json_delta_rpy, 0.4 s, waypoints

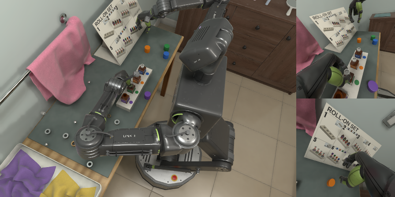R 351 -427 983, 0 1 -100, 91 -42 -1, 33, tips 15 23 124, 23 71 125, 6 71 125, -10 41 66, -21 39 60. L 332 -102 902, -37 -25 -90, -57 82 0, 7, tips 15 -31 124, 16 -62 125, 7 -44 63, -10 -43 55, -22 -42 50. Base. Camera 141 491 1836, 7 -49 -87, -97 -25 6

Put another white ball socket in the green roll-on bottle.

{"right": {"position": {"x": 0.2, "y": 0.2, "z": -0.2}, "thumb": {"thumb_x": 0.1, "thumb_y": -0.2, "thumb_z": 0.0}, "index": {"index_x": 0.2, "index_y": -0.3, "index_z": 0.0}, "middle": {"middle_x": 0.0, "middle_y": 0.3, "middle_z": 0.8}, "ring": {"ring_x": 0.0, "ring_y": 0.0, "ring_z": -0.2}, "little": {"little_x": 0.2, "little_y": -0.6, "little_z": -0.3}}, "left": {"position": {"x": -0.2, "y": -1.1, "z": -1.5}, "rotation": {"roll": -1.0, "pitch": -1.6, "yaw": 0.0}, "grip": 0.00, "thumb": {"thumb_x": 0.8, "thumb_y": -9.3, "thumb_z": -2.4}, "index": {"index_x": 1.3, "index_y": 8.9, "index_z": -2.7}, "middle": {"middle_x": 0.0, "middle_y": -0.1, "middle_z": 0.0}, "ring": {"ring_x": -0.2, "ring_y": 0.6, "ring_z": 0.3}, "little": {"little_x": 0.7, "little_y": 0.8, "little_z": 0.6}}}
